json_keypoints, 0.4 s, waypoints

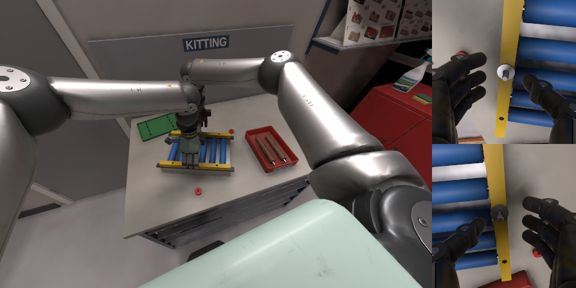R 668 -168 959, 11 -5 -99, 90 -43 12, 43, tips 0 -32 145, 23 30 147, 0 29 146, -23 30 147. L 491 -76 959, -10 4 -99, 89 -43 -10, 43, tips 0 31 145, 23 -29 147, 0 -29 147, -23 -30 147. Base. Head -22 49. Camera 128 -31 1479, 60 -25 -76, -38 -93 0
{"right": {"points": [655.3, -162.0, 1078.2, 639.6, -154.4, 955.4, 696.4, -181.4, 962.7], "thumb": [0.0, -31.5, 144.9], "index": [23.0, 29.6, 146.6], "middle": [0.0, 29.5, 146.4], "ring": [-23.0, 29.6, 146.9]}, "left": {"points": [502.4, -81.3, 1078.4, 519.0, -89.9, 955.8, 463.0, -62.7, 962.3], "thumb": [0.0, 31.3, 144.5], "index": [23.0, -28.6, 146.8], "middle": [0.0, -29.0, 146.6], "ring": [-23.0, -29.6, 146.5]}, "base": [0.0, 0.0, 0.000], "head": [-0.390, 0.856]}

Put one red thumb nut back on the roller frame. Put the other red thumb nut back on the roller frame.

{"right": {"points": [659.4, -199.0, 1095.3, 638.2, -199.5, 972.9, 702.3, -198.7, 978.7], "thumb": [0.0, -32.0, 145.2], "index": [23.0, 30.4, 146.5], "middle": [0.0, 30.3, 146.3], "ring": [-23.0, 30.3, 146.8]}, "left": {"points": [480.9, -72.5, 1107.4, 502.0, -76.7, 985.1, 439.4, -65.9, 990.5], "thumb": [0.0, 32.2, 144.4], "index": [23.0, -29.2, 147.0], "middle": [0.0, -29.7, 146.9], "ring": [-23.0, -30.3, 146.6]}, "base": [-0.1, 0.0, 0.000]}
